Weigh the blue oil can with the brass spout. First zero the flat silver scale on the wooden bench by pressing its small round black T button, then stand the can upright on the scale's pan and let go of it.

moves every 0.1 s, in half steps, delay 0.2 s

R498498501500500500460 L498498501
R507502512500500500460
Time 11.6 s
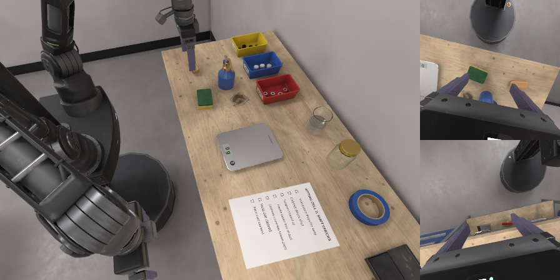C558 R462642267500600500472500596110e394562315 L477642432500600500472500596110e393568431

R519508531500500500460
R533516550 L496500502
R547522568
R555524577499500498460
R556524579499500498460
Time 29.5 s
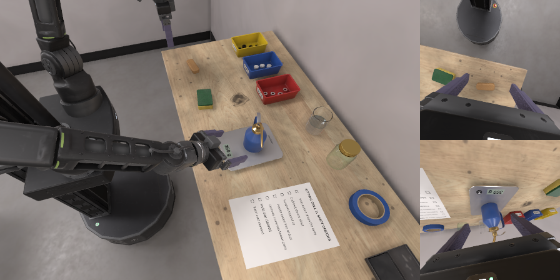C558 R517659345565559548441500581110e405571296 L454642468500600500472500596110e372564448

hold
hold
hold
hold
hold
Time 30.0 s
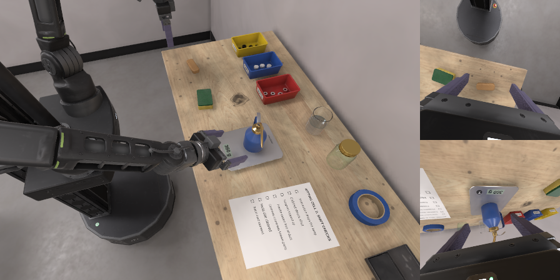C558 R517660345565559548441500581110e405571296 L454642468500600500472500596110e372564448

done
